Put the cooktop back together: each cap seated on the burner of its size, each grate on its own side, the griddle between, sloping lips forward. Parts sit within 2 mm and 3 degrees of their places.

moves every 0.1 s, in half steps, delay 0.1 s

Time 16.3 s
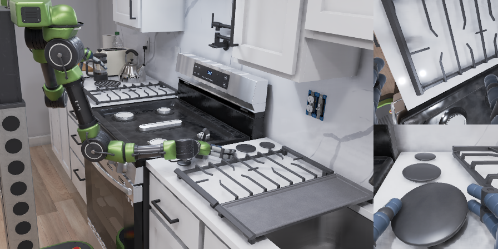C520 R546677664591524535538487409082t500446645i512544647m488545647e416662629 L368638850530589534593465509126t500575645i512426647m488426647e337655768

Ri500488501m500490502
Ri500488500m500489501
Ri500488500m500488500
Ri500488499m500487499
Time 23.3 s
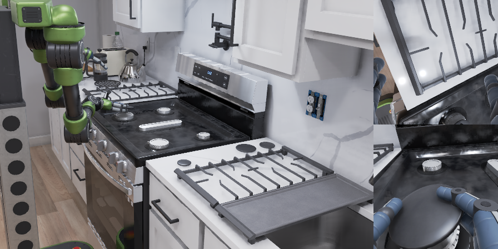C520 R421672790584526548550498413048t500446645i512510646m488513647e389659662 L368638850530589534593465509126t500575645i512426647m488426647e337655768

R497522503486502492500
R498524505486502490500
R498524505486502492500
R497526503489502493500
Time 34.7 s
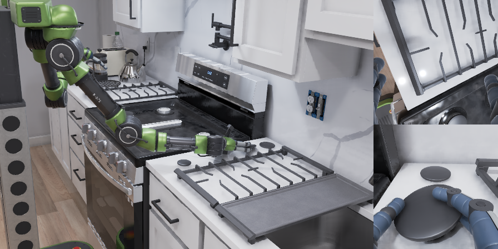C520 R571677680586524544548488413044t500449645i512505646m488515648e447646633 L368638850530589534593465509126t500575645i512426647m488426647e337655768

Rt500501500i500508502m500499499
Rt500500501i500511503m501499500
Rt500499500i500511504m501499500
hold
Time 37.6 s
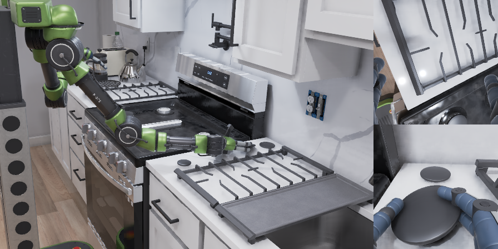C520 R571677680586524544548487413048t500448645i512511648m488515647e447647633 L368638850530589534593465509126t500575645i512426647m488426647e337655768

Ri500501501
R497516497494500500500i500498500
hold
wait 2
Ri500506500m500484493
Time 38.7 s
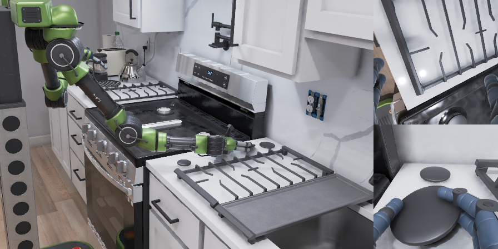C520 R572677680586524544548488413047t500447645i512512645m488512646e447647633 L368638850530589534593465509126t500575645i512426647m488426647e337655768

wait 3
R497506497499500503500
R497494497504500505500
R497482497507500508500
R497470497510500509500i500501502
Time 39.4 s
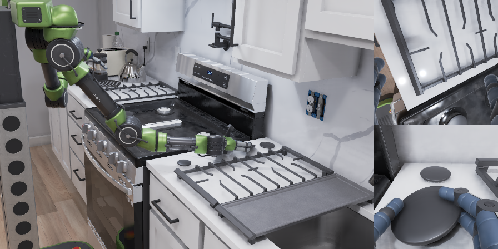C520 R572677680586525545548490413048t500448645i512513646m488512646e447647633 L368638850530589534593465509126t500575645i512426647m488426647e337655768

R497460497512500508500i500498502
R497460497513500506500i500496502
R497470499m500493496
R499484498505500502500i500500502m500492496
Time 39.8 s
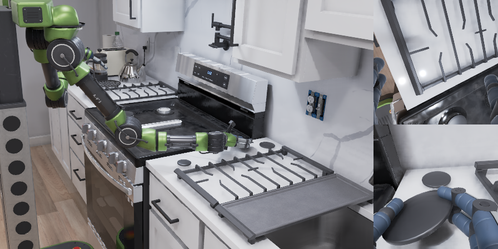C520 R571672680585526546548498412041t500448645i512510648m488503643e447647633 L368637850530589534593465509126t500575645i512426647m488426647e337655768

Ri500504501m500492495
R499496498
hold
Ri500507499
R485492501
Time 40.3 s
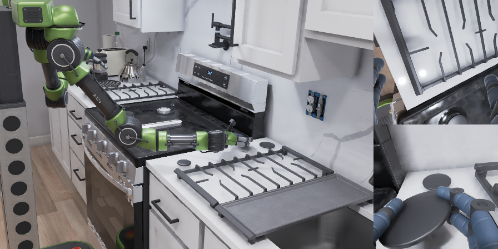C520 R572671680585526546548499412040t500448645i512509648m488500641e447647633 L368638850530589534593465509126t500575645i512426647m488426647e337655768

R463482503i500507499
R431478509i500510501
R395482512i500513503
R369488515502498499500i500514504m500495497
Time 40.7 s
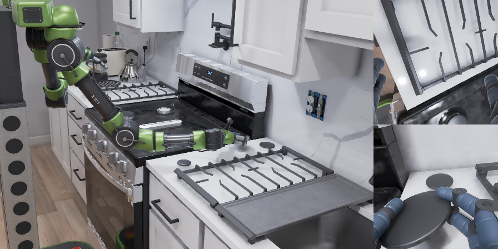C520 R567669680585526546548499412041t500448645i512511645m488500641e442650633 L368638850530589534593465509126t500575645i512426647m488426647e337655768

R353494519
R350496520
R348500521i500491499
R349500519
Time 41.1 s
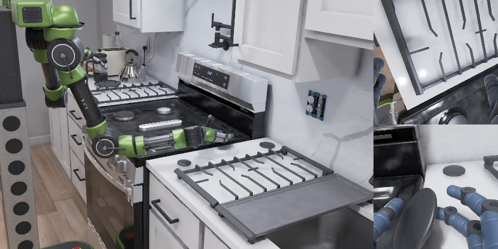C520 R546668683584526547549499413045t500448645i512524649m488496639e421660632 L368637850530589534593465509126t500575645i512426647m488426647e337655768

R371500515
R416500508i500496499
Ri500499499
Ri500501499
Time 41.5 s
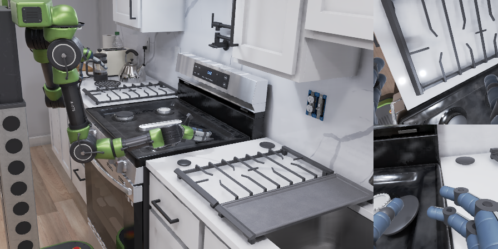C520 R524668686584526547549499413039t500448645i512514648m488495638e401664631 L368638850530589534593465509126t500575645i512426647m488426647e337655768

hold
hold
hold
R498500505502510510500t500509501i500507500m500507503
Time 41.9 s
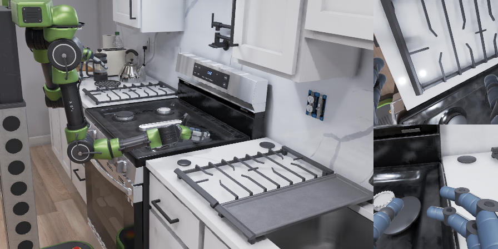C520 R523668687584526547549500413040t500448645i512514647m488495638e400665631 L368638850530589534593465509126t500575645i512426647m488426647e337655768

R497500516503520520500t500510501i500527500m500542509
R497502527504534533500t500500501i500528501m500551509
R496502536505544541500t500487500i500535500m500546506
R496502540504550545500t500484500i500527499m500535500
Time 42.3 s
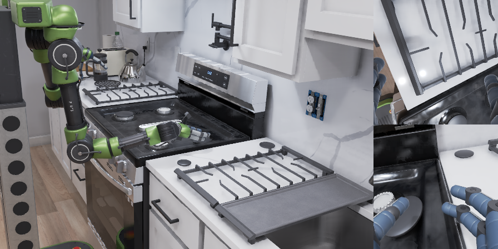C520 R523669689585533540541505409057t500455646i512533648m488525647e399665631 L368638850530589534593465509126t500575645i512426647m488426647e337655768

R497500542508554548500
R498498541508554548500
R498500541508554550500
R498500541508554550500
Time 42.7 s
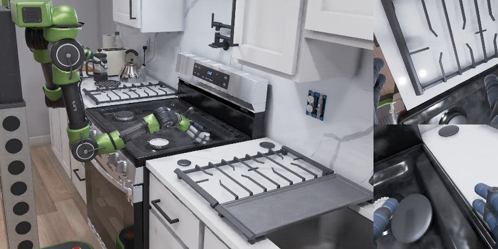C520 R523670695582554517512514402102t500440646i512559647m488558647e403664634 L368638850530589534593465509126t500575645i512426647m488426647e337655768

R500502540506556551500
R500502539506556551500
R500500539506556551500
R500502539506556551500
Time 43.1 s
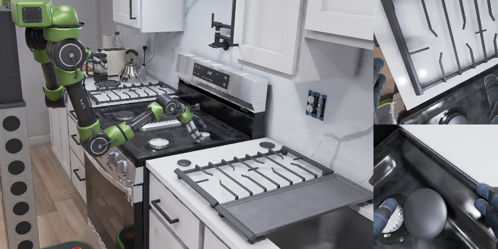C520 R523671701566575497478516404103t500439646i512560647m488559647e413661643 L368638850530589534593465509126t500575645i512426647m488426647e337655768

R501502538506556551500
R501502538506554549500
R501502536507552547500
R501500530507544540500
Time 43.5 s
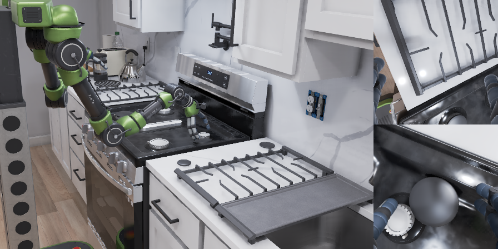C520 R522672707539590484447508416103t500439646i512560647m488559647e426655654 L368638850530589534593465509126t500575645i512426647m488426647e337655768

R500500523506536532500
R500498513503522520500
hold
hold
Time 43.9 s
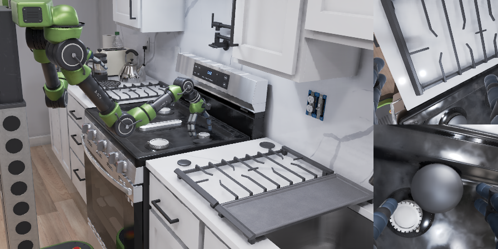C520 R522673712517597480429498429103t500439646i512560647m488559647e435648662 L368638850530589534593465509126t500575645i512426647m488426647e337655768

R499498498
hold
hold
R502518495503504501500
R503534492503508503500
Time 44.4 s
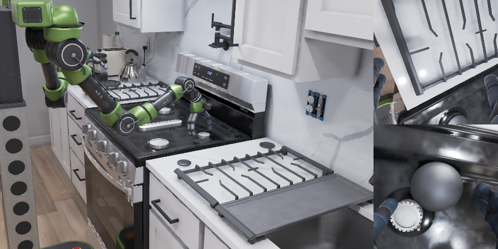C520 R522673712515597480428497431103t500439646i512560647m488559647e436647662 L368638850530589534593465509126t500575645i512426647m488426647e337655768

R504544488504508505500
R504540488503508503500
R505532490
R503528492
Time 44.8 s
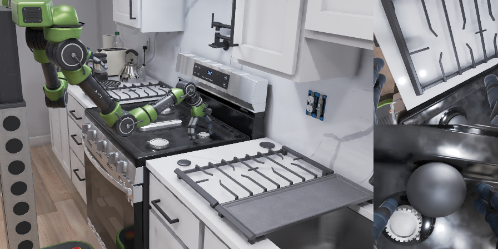C520 R523678711513597481425497433103t500439646i512560647m488559647e435648661 L368638850530589534593465509126t500575645i512426647m488426647e337655768

R502524493
R502522493
R500516494
hold
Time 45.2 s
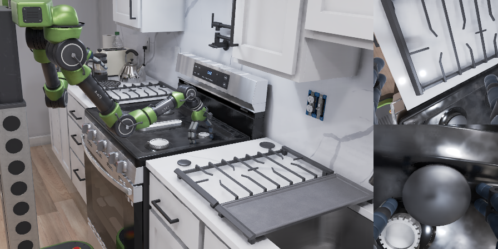C520 R523683710512597481425497434103t500439646i512560647m488559647e435648660 L368638850530589534593465509126t500575645i512426647m488426647e337655768

hold
hold
Rt500507500i500491500m500493500
Rt500511500i500488500m500489500
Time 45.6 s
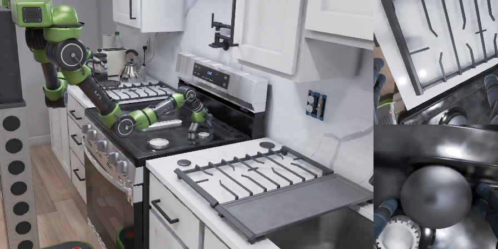C520 R523684710513597482425497434103t500439646i512560647m488559647e435649660 L368638850530589534593465509126t500575645i512426647m488426647e337655768

Rt500511500i500488500m500489500
Rt500511500i500488500m500488500
Rt500502500i500499500m500499500
Rt500504500i500495500m500497500
Rt500510500i500491500m500494500
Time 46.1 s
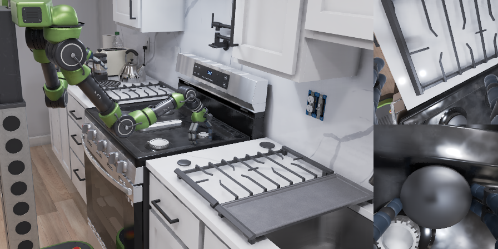C520 R523684710513597482425497434087t500448645i512552646m488551646e435649660 L368638850530589534593465509126t500575645i512426647m488426647e337655768

Rt500514500i500488501m500491501
hold
Rt500515500i500485500m500488500
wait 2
R495484493
R489466489
R480450486503498501500
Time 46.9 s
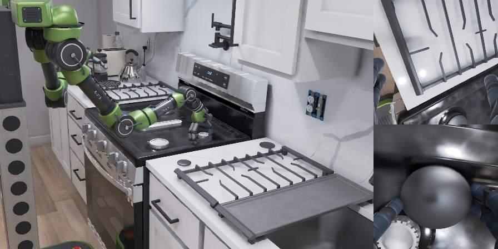C520 R523684710512597481425497434084t500449645i512551647m488550646e435649660 L368638850530589534593465509126t500575645i512426647m488426647e337655768

R466446483503496503500
R442456481506490504500
R417472478507482508500
R399488476510478509500
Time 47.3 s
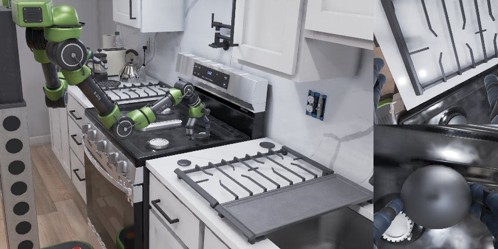C520 R519676708512598483426497433084t500449645i512551647m488550646e433650658 L368638850530589534593465509126t500575645i512426647m488426647e337655768

R388494474511474513500
R383498474511474513500
R381498474511472513500
R381498474511472513500
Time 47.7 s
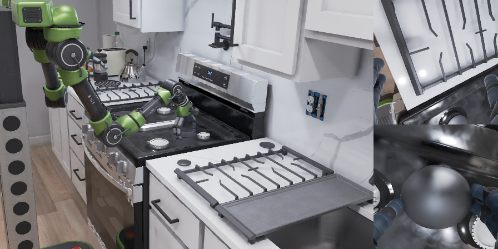C520 R502675705508599490435498424084t500449645i512551647m488550646e423657651 L368638850530589534593465509126t500575645i512426647m488426647e337655768

R383498474511474513500
R395500476511476513500
R408504477509480512500
R430514479
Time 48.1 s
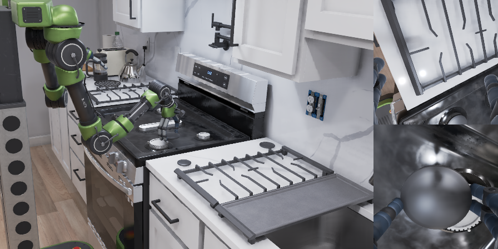C520 R483675701503600497447499415084t500449645i512551647m488550646e411662643 L368638850530589534593465509126t500575645i512426647m488426647e337655768

R451522482504492505500
R472520487
hold
hold
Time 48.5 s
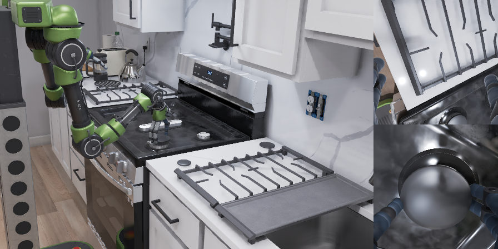C520 R474678699500600500453500412084t500449645i512551647m488550646e404664638 L368638850530589534593465509126t500575645i512426647m488426647e337655768

hold
hold
R497506497
R496514495
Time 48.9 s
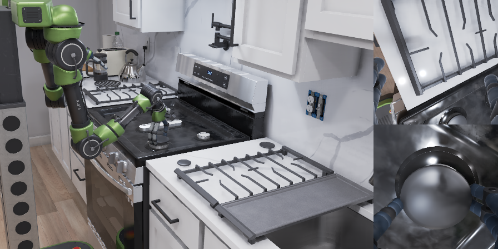C520 R474678698500600500453500412084t500449645i512551647m488550646e404664638 L368638850530589534593465509126t500575645i512426647m488426647e337655768

R497520497
R497518497
hold
hold
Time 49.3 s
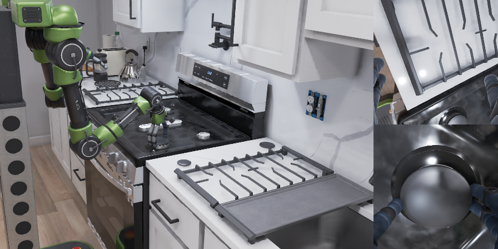C520 R473681698500600500453500412084t500449645i512551647m488550646e403664637 L368638850530589534593465509126t500575645i512426647m488426647e337655768

hold
R499498498500500500500
hold
hold
hold
R499498498500500500500
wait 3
Ri500487500
Rt500507500i500494500m500495500
Rt500499500i500501500m500501500
Rt500498500i500502500m500502500
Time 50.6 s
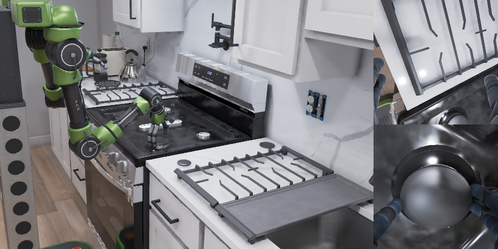C520 R473681698500600501453501412084t500449645i512551646m488550646e402664637 L368638850530589534593465509126t500575645i512426647m488426647e337655768

Rt500497500i500503500m500503500
Rt500497500i500503500m500503500
Rt500494500i500506500m500506500
R499500496i500504500
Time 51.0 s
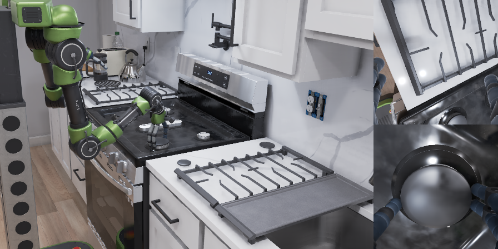C520 R473681699500600501453501412092t500445645i512554646m488553646e402664637 L368638850530589534593465509126t500575645i512426647m488426647e337655768

hold
hold
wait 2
R499492498t500506500i500495500m500494500 L517500477503508501500
R499484498498500501500t500512500i500488500m500487500 L535504452506516500500
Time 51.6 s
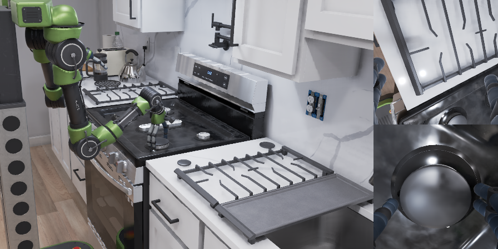C520 R473681698500600501453501412100t500441645i512558647m488558646e402664637 L368638850530589534593465509126t500575645i512426647m488426647e337655768

R501472497t500512500i500488500 L558508422511526500500
R500462496t500501500i500499500m500499500 L575510403513532500500
R504456488500496494500t500502500i500499500m500500501 L583510392513536500500
R505456479498492488500t500508500i500494500m500494500 L587510386513538500500
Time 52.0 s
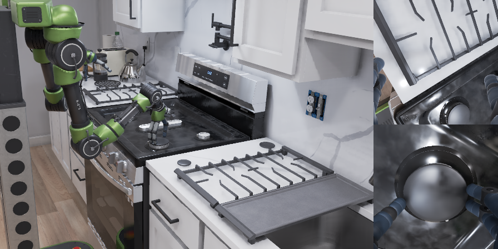C520 R473677698500600500453500412082t500450645i512549647m488548647e404664638 L378639839535587534594465494126t500575645i512426647m488426647e339658762

R508464469497488480500t500510500i500492500 L588512383513540500500
R510476464495486476500t500504500i500495500m500496500 L588512383515540499500
R511486462495484474500t500503500i500497500m500498500 L588512383515542499500
R512490459495484474500t500498500i500499500m500501500 L588512383515542499500
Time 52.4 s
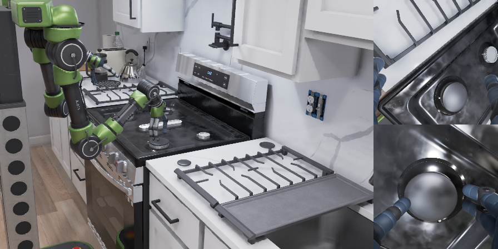C520 R475672694511599498459503409069t500457645i512543647m488543647e403664637 L392641820542585533590467472126t500575645i512426647m488426647e342662750

R512492459495484474500i500500501m500499500 L589512385513542501500
R512494459495484474500i500501500m500500499 L589512385513540500500
R513494461496484472500m500499500 L589512385513540500500
R511494462496482472500m500501500 L589512385513540500500
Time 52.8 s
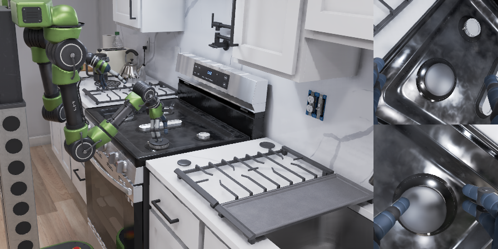C520 R477670688525597497468505405070t500456645i512543647m488543646e398665633 L407643802548583529581471450126t500575645i512426647m488426647e344664740

R510494460496482472500m500501500 L589514385513540500500
R510494460495482474500 L589512385515540499500
R512494459495484474500 L589514385515540499500
R512494459495484474500 L589512385515540499500
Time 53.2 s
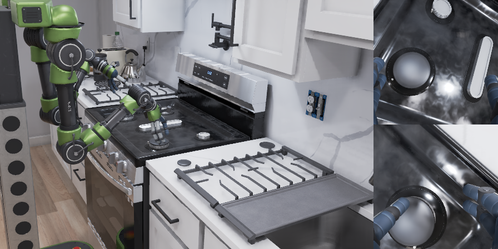C520 R480670681539592498478507403070t500456645i512543647m488543646e391665629 L422646784554581525568476431126t500575645i512426647m488426647e343665732

R513494461496484472500 L589514385513542500500
R512494459496484472500 L589514385513542500500
R510496460496484472500 L590514387513542500500
R510494460494484472500 L590512387513540500500
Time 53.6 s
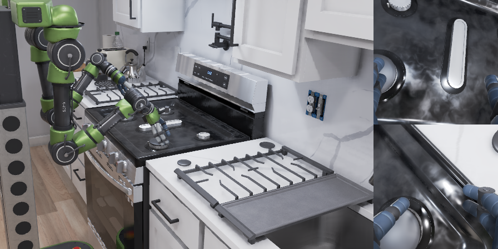C520 R482669675553585500488507401070t500456645i512543647m488543646e384665625 L436648765558579518551482416126t500575645i512426647m488426647e344665730

R512494459494484472500 L590512387513540500500
R513494461495484474500 L590512387515540499500
R513496461495484474500 L592512386515540499500
R511494462496484474500 L592512386513540500500
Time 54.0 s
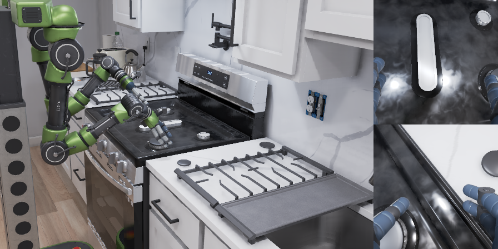C520 R485668669565576503498505400070t500456645i512543647m488543646e376663623 L451650747562578512531489406126t500575645i512426647m488426647e349664731

R510494460496484472500 L592512386513540500500
R510494460496484472500 L592512386513542500500
R512496459494484472500 L592512386513542500500
R513496461494484472500 L592512388513540500500
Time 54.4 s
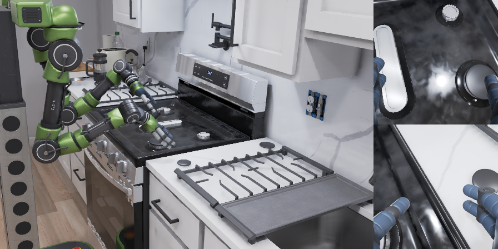C520 R487667663575566507508502400070t500456645i512543647m488543646e369662624 L465652729563578504510497401126t500575645i512426647m488426647e360662731

R513496461494484472500 L590510387515540499500
R512496459495484474500 L591510389515540499500
R512494459496482474500 L590510387515540501500
R512494459496482472500 L590512387513540501500
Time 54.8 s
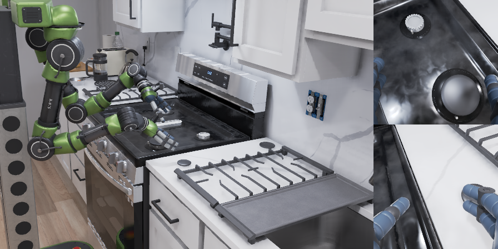C520 R490666657583555513517497402070t500456645i512543647m488543646e364661627 L480654711563578496488505401126t500575645i512426647m488426647e373658728

R513494461496484472500 L590512387513540501500
R513496461494484472500 L590512387513540500500
R514496458495484474500 L591510389513540500500
R515498456495484474500 L591510389513540500500
